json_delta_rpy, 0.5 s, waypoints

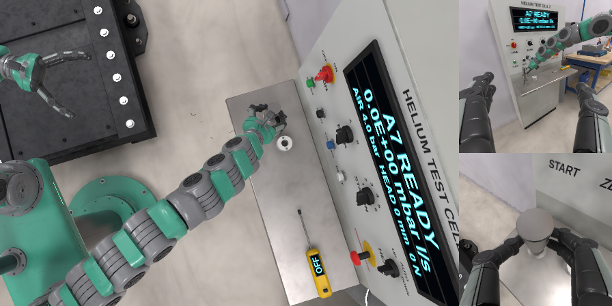R 896 50 983, 63 37 -68, 50 -86 0, 31, tips 0 -24 145, 12 24 146, -12 24 147. L 462 299 1171, 75 -66 -7, -66 -74 -13, 126, tips 0 75 145, 12 -74 147, -12 -74 147. Camera 696 -81 2007, 3 7 -100, 90 -44 0

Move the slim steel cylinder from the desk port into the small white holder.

{"right": {"position": {"x": 0.4, "y": -59.5, "z": 40.8}, "rotation": {"roll": 0.1, "pitch": -0.2, "yaw": 0.0}, "grip": 0.13, "thumb": {"thumb_x": 0.0, "thumb_y": 13.3, "thumb_z": -4.3}, "index": {"index_x": 0.0, "index_y": -9.2, "index_z": -2.7}, "middle": {"middle_x": 0.0, "middle_y": -10.8, "middle_z": -2.9}}, "left": {"position": {"x": 0.0, "y": -0.1, "z": -0.1}}}
